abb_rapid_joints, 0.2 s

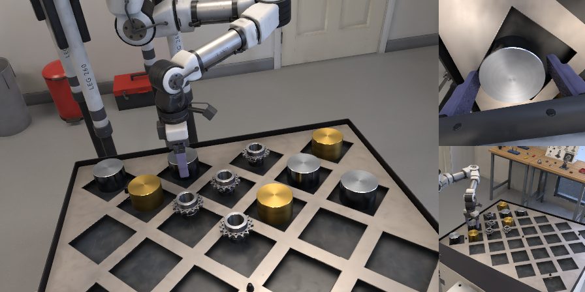R joints -59 93 94 142 97 81 31, 556 -73 24, 11 -5 -99, 90 -42 12, 90. Torso joints 681. Base. Camera 1230 -342 676, -66 37 -65, 55 83 -8
MoveAbsJ [-59.3,93.1,94.2,142.5,97.4,81.2,30.9], vmax, fine, tool0;
g_MoveTo 89.8;
Set_torso [681.5];
Set_base [0.0,0.0,0.0];

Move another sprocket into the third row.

MoveAbsJ [-59.8,93.8,92.2,142.9,95.4,81.8,31.1], vmax, fine, tool0;
